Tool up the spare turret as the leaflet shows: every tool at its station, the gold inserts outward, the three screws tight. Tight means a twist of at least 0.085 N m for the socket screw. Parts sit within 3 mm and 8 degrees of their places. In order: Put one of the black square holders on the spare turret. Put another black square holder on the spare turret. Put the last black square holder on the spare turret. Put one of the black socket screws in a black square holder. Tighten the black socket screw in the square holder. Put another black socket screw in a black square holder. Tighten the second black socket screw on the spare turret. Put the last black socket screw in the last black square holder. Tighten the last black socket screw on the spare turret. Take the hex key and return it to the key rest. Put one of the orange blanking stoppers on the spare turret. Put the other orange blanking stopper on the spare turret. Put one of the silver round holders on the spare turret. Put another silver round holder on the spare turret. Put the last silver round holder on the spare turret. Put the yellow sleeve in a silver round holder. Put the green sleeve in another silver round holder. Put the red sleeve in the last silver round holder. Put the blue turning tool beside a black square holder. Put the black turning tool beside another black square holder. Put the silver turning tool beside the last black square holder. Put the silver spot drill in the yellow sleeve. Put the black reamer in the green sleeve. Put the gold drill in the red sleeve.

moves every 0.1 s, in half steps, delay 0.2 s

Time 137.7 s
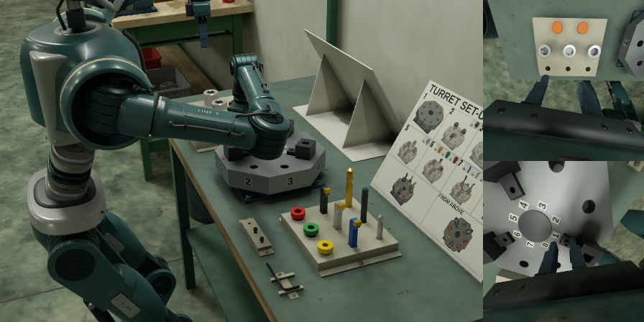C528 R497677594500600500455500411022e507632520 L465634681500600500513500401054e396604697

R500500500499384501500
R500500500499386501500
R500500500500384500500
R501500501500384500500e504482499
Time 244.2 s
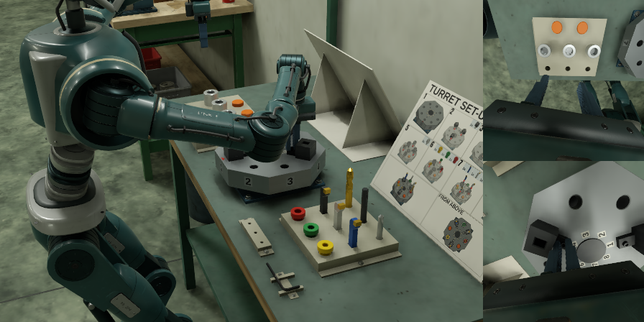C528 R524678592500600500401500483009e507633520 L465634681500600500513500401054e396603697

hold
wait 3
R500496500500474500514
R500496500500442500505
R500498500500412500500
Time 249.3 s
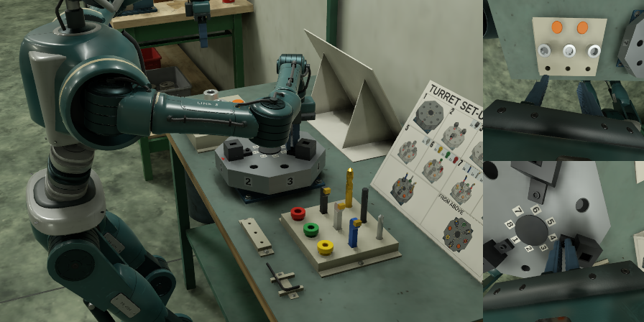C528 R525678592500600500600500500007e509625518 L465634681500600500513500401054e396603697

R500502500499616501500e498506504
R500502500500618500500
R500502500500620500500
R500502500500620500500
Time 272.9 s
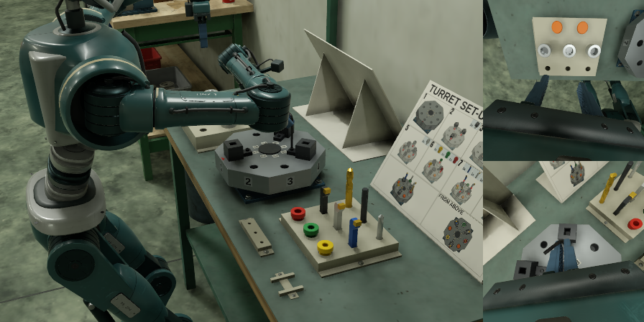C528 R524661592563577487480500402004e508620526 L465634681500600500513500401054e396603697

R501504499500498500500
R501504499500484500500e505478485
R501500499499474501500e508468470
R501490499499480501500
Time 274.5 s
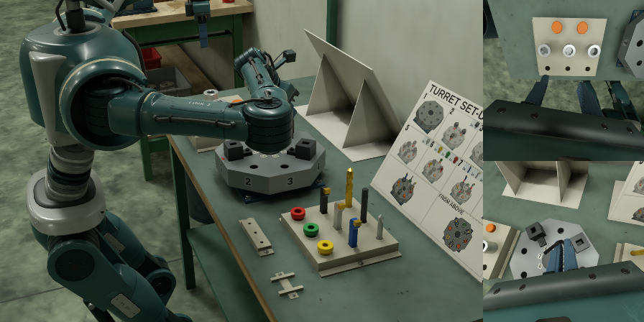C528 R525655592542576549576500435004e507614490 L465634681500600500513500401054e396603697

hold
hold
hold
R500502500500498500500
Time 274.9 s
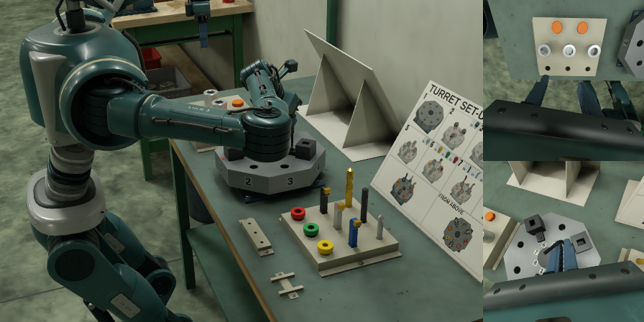C528 R525659592539576552580500441004e506617488 L465634681500600500513500401054e396603697

R500504500500496500500
R499508499500496500500
R499510499
R500508500
hold
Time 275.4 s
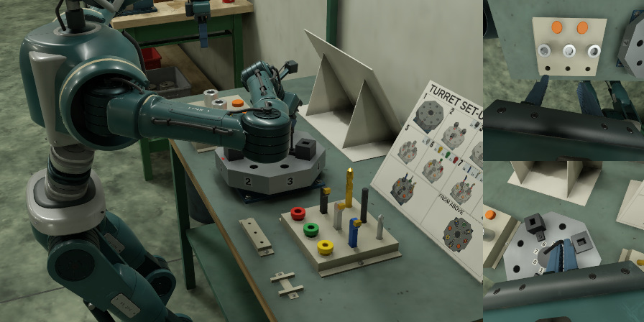C528 R525660592537576553582500442004e506617488 L465634681500600500513500401054e396603697

R500500500
hold
R500500500501502501500
R500500500501510501500
R500500500500518500500
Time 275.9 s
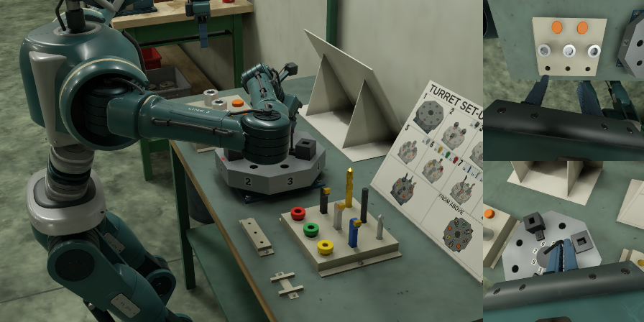C528 R525661592537576553582500443004e506618488 L465634681500600500513500401054e396603697

R500500500500528500500
R500500500500534500500
R500500500500536500500
R500500500499536501500
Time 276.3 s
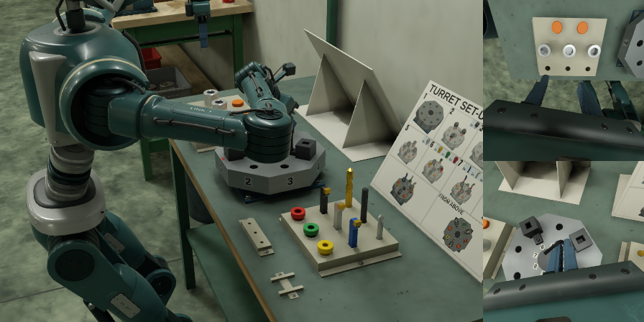C528 R525661592545576546572500430004e507619490 L465634681500600500513500401054e396603697

R500500500500498500500
hold
hold
hold
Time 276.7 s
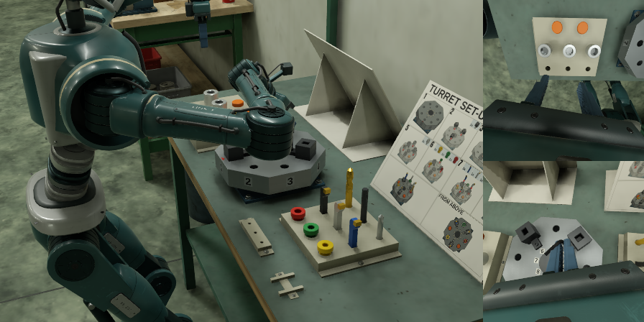C528 R525661592550576542565500424004e508620495 L465634681500600500513500401054e396603697

hold
R500500500500486500500
R500496500501472501500
R500486500501478501500
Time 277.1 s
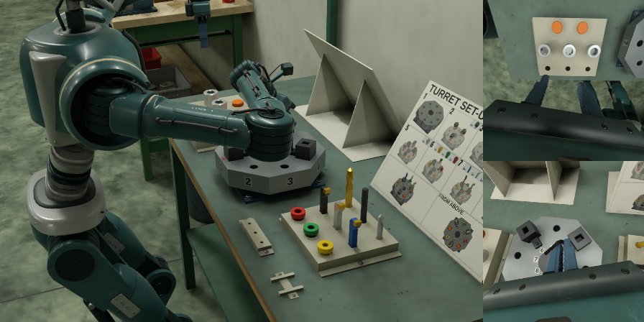C528 R525661592549576543566499425004e508620494 L465634681500600500513500401054e396603697

R498472504500494500500
R494454517499508499500
R488444537499520499500e517468561
R477458563501534499500e519470609
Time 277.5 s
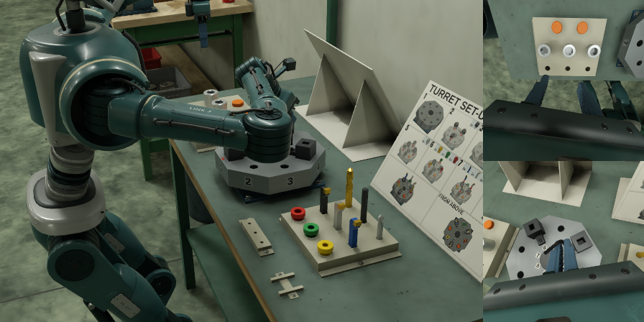C528 R524657592544576548574500433004e507618490 L465634681500600500513500401054e396603697

R468484583501544499500e514484639
R470518579500540497500e503504630
R479542556500528497500
R488544528501516499500
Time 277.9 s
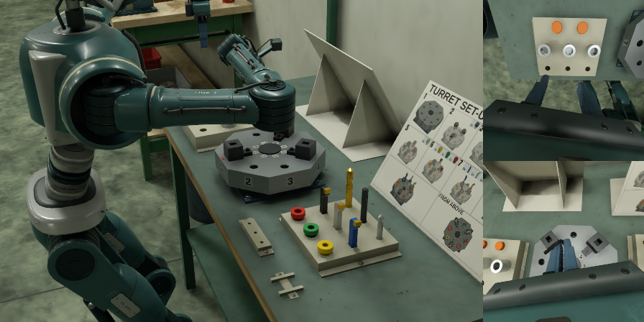C528 R519650606555575536554500416004e510613511 L465634681500600500513500401054e396603697

R496534510
R497520503
hold
hold
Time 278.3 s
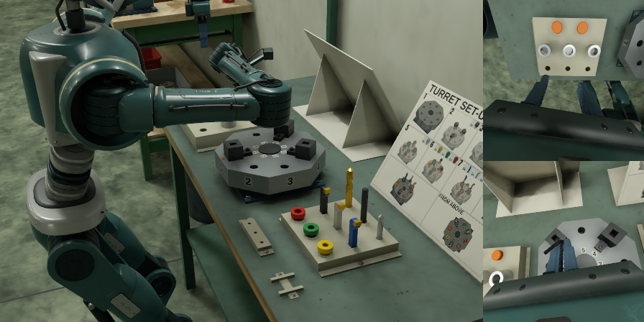C528 R517659612559575530545500411004e509617525 L465634681500600500513500401054e396603697

hold
R501504499500496500500
R503508500500492500500
R501510499
R501510499
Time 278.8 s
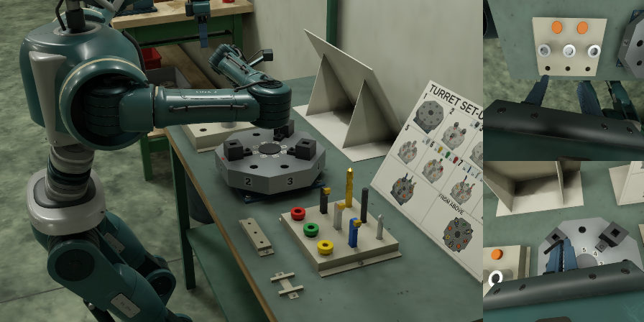C528 R517659612559575531547500411004e509618524 L465634681500600500513500401054e396603697

R500506500500498500500
R500502500
hold
hold
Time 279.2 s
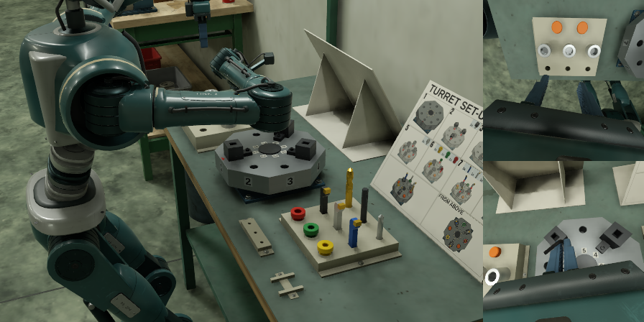C528 R517661612558575533549500413004e509619523 L465634681500600500513500401054e396603697

hold
hold
R501500501
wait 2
R500500500500510500500
R500502500500520500500
R500502500500528500500
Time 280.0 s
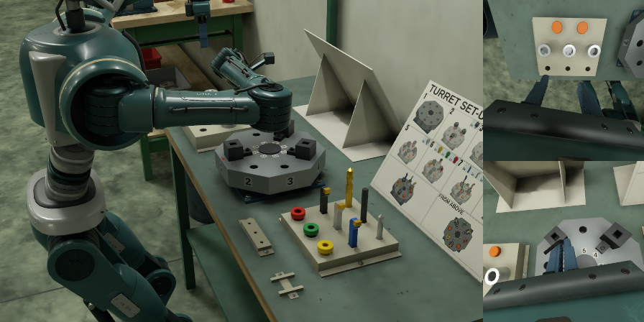C528 R517661612558575533549500413004e509619523 L465634681500600500513500401054e396603697

R500502500500534500500e491502542
R500502503500536500500
R501502501500536500500
R500502500500534500500
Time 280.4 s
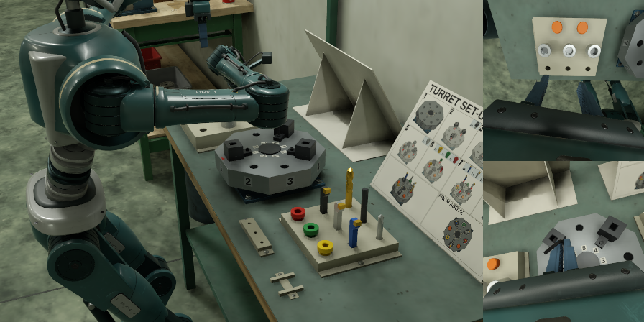C528 R517661612563575521532500405004e508620530 L465634681500600500513500401054e396603697

R500502500500534500500
R500500500500492500500
hold
hold
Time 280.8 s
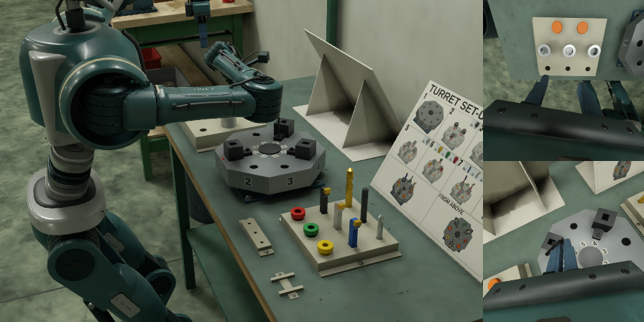C528 R517661612567574504507500400004e505621539 L465634681500600500513500401054e396603697

hold
hold
R500500500500484500500
R500498500501472501500
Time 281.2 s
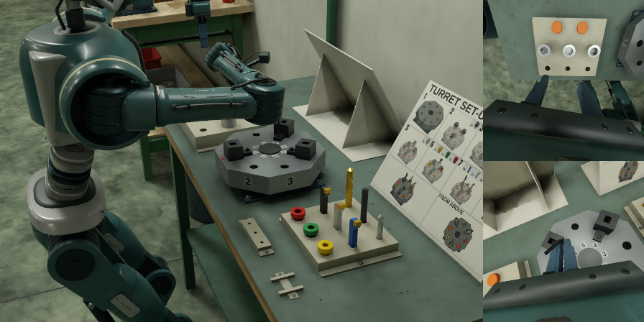C528 R517661612566574511516500401004e506621536 L465634681500600500513500401054e396603697

R500486500501478501500
R496470496e504480490
R481452483500502500500e504472493
R461444465499506499500e506472489
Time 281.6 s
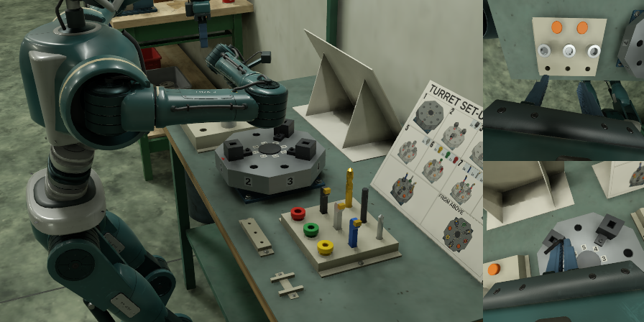C528 R517660612564575520530500404004e507620531 L465634681500600500513500401054e396603697

R435458441499506499500e506456486
R418484426499508499500e505436485
R424518432499508499500e500434494
R442542448500508500500e494448508
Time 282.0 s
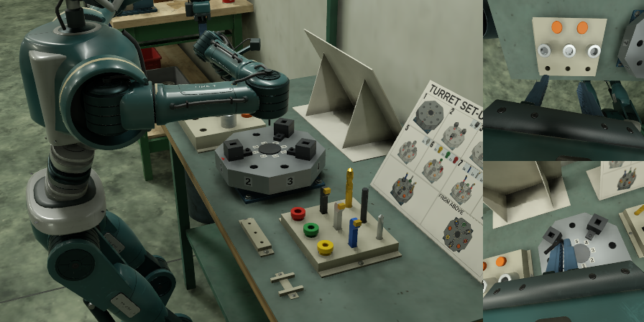C528 R508650605564574519528500404004e508613529 L465634681500600500513500401054e396603697

R467548468e493464513
R488538487499502501500e494474511
R497520497e497486506
hold
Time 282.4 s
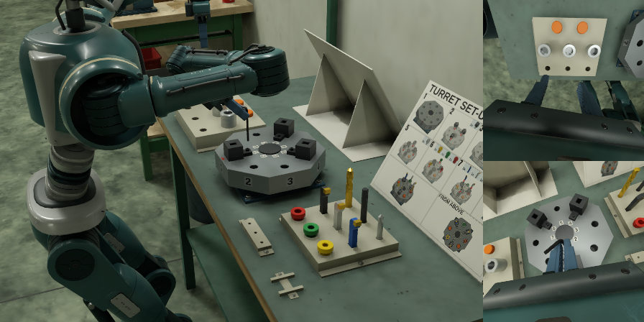C528 R496656594566573516523500403004e508601529 L465634681500600500513500401054e396603697

R499502499
hold
hold
R500504500500496500500
R501508499500490500500
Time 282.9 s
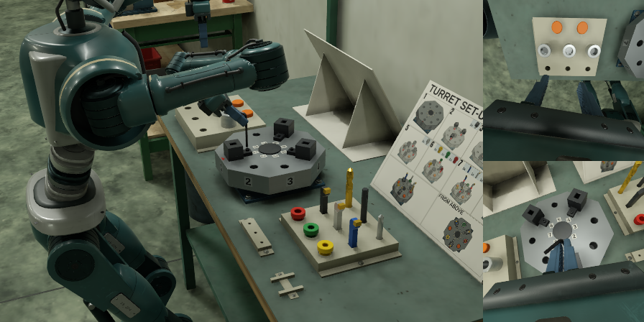C528 R495659593566574515523500403004e507600530 L465634681500600500513500401054e396603697

R501510499
R500510500
R499508501
hold
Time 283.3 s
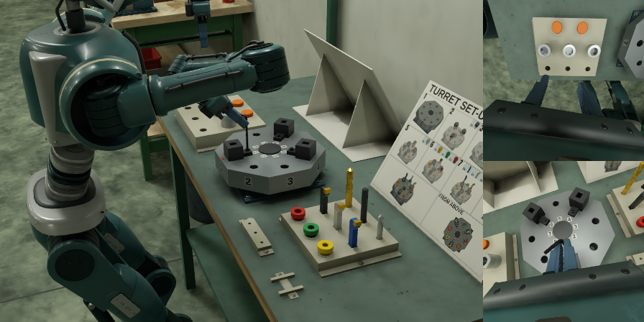C528 R496660593565574518527500404004e508600528 L465634681500600500513500401054e396603697

hold
R500502500501510501500
R499502501500520500500
R499502501499528501500e489492538
